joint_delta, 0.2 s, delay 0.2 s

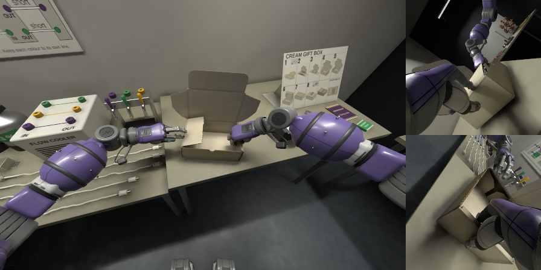R joints 74 50 -65 94 87 -51 -63, 518 -150 39, 28 -2 -96, 4 100 0, 3, tips 14 33 126, 21 51 122, 5 51 120, -10 43 54. L joints 47 45 -34 89 126 -49 -104, 508 120 81, 41 -55 -72, 3 80 -60, 41, tips 15 -39 125, 19 -85 129, 4 -106 126, -9 -30 77. Torso joints 442. Base. Head 0 50. Camera 158 0 521, 64 0 -76, 0 -100 0

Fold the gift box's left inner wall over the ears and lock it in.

R494492502487516504488497t507551472i500492496m500493496r500500502 L511486476509470524527506t500499500i502488499m500499500r500500500 B500500500 E501500
